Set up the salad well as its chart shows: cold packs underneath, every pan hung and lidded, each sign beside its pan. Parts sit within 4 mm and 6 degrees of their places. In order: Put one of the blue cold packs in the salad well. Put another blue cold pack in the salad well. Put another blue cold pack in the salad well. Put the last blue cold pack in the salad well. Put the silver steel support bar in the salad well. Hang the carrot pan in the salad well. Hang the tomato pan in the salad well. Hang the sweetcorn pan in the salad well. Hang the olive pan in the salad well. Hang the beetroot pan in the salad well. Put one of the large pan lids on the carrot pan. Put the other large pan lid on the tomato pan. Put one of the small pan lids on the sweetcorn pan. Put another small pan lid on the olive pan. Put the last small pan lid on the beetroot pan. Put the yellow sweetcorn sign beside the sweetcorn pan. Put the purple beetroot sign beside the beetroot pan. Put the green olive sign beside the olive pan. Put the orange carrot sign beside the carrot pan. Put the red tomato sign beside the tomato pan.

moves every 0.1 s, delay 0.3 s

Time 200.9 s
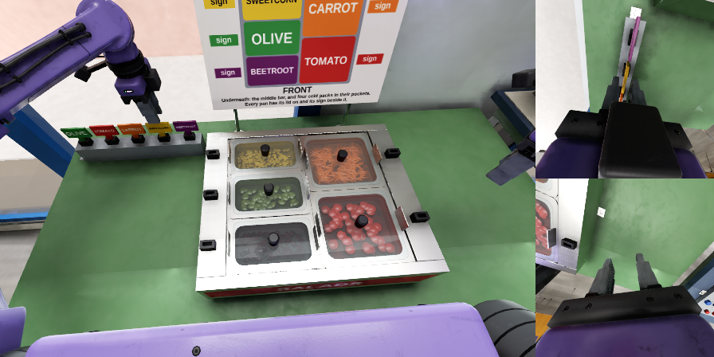C557 R611596313498600504581499559040e632576242 L431612368500600500506500400021e392560293 E496558

hold
hold
L499504500
L499509499
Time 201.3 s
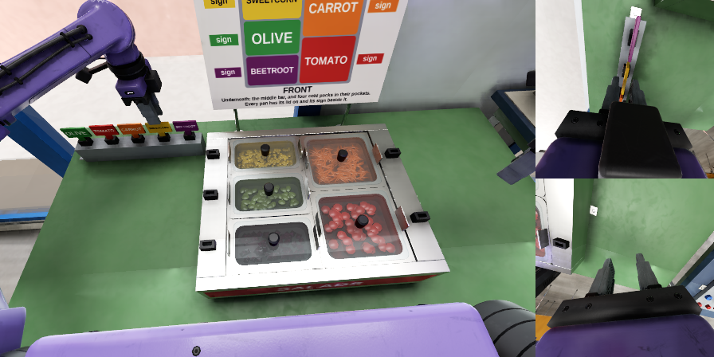C557 R615596313499600504583498555040e632576241 L431612368500600500506500400021e392561293 E496558

L499515499499500500500
L499517499
L499519499
L499519500
